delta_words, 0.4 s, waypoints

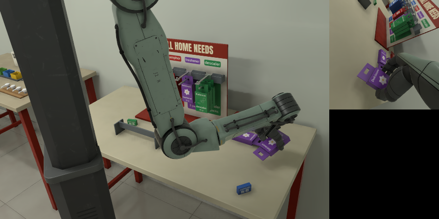R 344 667 928, 39 91 14, -38 3 92, 52, tips 19 19 149, 31 91 150, 8 91 150, -13 51 68. Base. Camera 1522, -4 47 88, 100 9 0

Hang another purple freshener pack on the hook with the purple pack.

R right 10 up 16 away 19 tipaway 15 cw 22 tipleft 1 close 14t501516498i499492499m500493498r500499500 B500500500
